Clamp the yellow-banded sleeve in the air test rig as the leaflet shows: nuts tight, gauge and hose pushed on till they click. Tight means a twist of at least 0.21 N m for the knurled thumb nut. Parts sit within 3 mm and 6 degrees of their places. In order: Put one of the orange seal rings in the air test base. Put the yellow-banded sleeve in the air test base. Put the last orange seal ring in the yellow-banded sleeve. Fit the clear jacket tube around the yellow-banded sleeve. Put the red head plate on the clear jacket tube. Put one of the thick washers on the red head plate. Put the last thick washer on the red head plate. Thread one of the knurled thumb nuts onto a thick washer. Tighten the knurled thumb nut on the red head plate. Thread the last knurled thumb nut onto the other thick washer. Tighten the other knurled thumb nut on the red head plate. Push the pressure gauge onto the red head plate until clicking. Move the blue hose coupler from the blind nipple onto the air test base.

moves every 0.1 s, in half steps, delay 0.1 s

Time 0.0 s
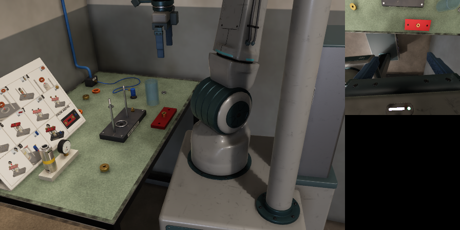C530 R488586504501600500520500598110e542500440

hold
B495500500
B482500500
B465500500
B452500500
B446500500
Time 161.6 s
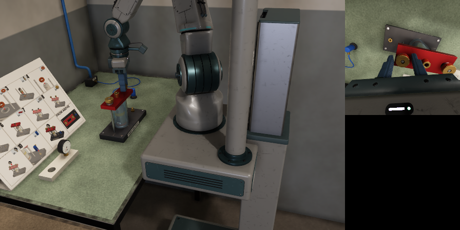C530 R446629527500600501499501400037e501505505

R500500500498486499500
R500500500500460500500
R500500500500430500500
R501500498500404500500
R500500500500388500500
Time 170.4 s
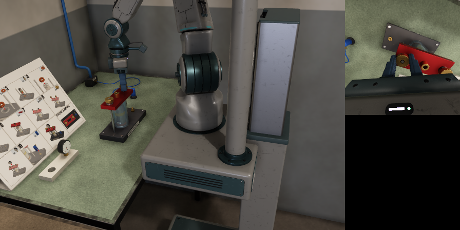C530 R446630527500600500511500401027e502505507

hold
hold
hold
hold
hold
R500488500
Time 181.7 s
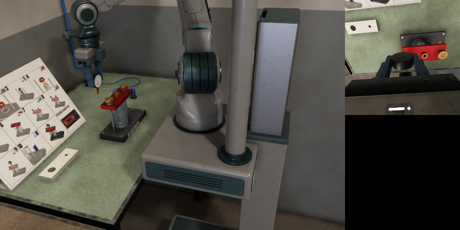C530 R432609504500600500532500595046e514522533

R547508551
R530532533500500500500
R515538517
R506528507
R500514500
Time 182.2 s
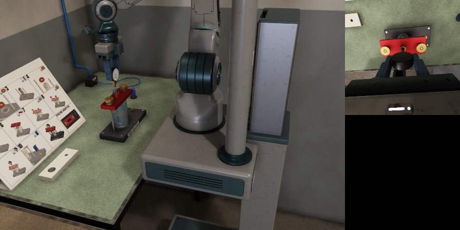C530 R441612514500600500532500595046e523525535

R498506499
hold
hold
hold
R500504500
R502508501
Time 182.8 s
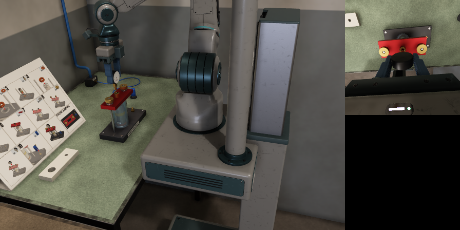C530 R441614514500600500532500595046e522525535

R503512499
R503512499
R500512500
R500512500e496510509
R500512500e496510509
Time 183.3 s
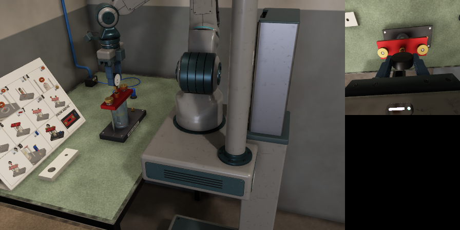C530 R442617514500600500532500595046e521525535

R500512500
R500510500
R500512500
R500512500
R500512500
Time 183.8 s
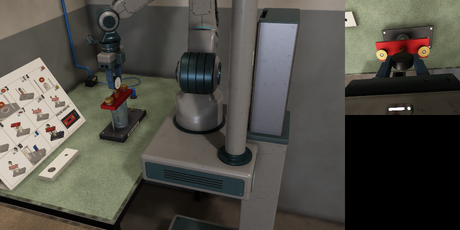C530 R442620514500600500532500595046e520527537

R500508500
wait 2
R500504500
R500502500
R500498500
hold
R500496500
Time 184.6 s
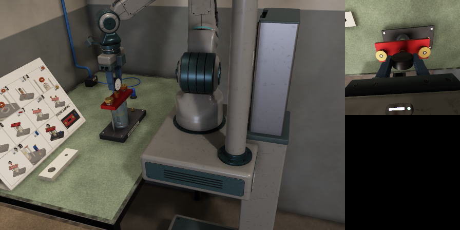C530 R441621514500600500532500595046e520527537

hold
hold
R500500500
hold
hold
hold
R500500500500500500514
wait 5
R500486500
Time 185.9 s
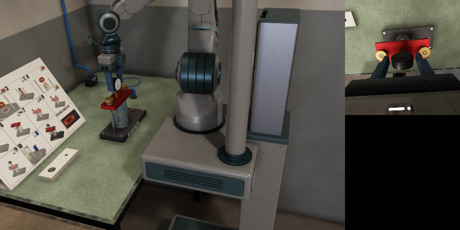C530 R441621514500600500532500595060e520527537

R502470501
R500448504
R501434513501496503500
R500434532502492507500e545502494
R504452551504488512500e554518506
